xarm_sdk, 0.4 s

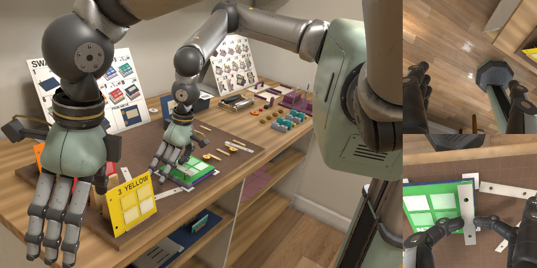R 448 -112 65, -1 -2 -100, 45 89 -2, 13, tips 0 -18 129, 23 93 137, 0 13 131, -23 94 137. L 494 404 269, 0 0 -100, 0 -100 0, 126, tips 0 76 145, 23 -74 147, 0 -74 147, -23 -74 147. Base. Camera 307 786 610, 9 -90 -43, -98 -16 14
right.set_servo_cartesian([448.5, -112.3, 64.5, -178.8, 0.0, 153.2])
right.set_gripper_position(85)
right.move_thumb(0.0, -17.6, 129.1)
right.move_index(23.0, 93.3, 137.0)
right.move_middle(0.0, 12.7, 130.8)
right.move_ring(-23.0, 93.5, 136.8)
left.set_servo_cartesian([494.3, 403.7, 268.6, 179.9, 0.1, 0.0])
left.set_gripper_position(850)
left.move_thumb(0.0, 75.7, 144.9)
left.move_index(23.0, -74.1, 146.5)
left.move_middle(0.0, -74.1, 146.5)
left.move_ring(-23.0, -74.1, 146.5)
base.move(0.0, 0.0, 0.0)

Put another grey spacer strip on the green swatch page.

right.set_servo_cartesian([449.2, -113.1, 59.2, -178.9, 0.0, 153.2])
right.set_gripper_position(0)
right.move_thumb(0.0, -14.5, 127.8)
right.move_index(23.0, 95.0, 135.7)
right.move_middle(0.0, 7.7, 128.5)
right.move_ring(-23.0, 95.1, 135.6)
left.set_servo_cartesian([494.3, 403.7, 268.7, 179.9, 0.2, 0.0])
base.move(0.0, -0.1, 0.0)
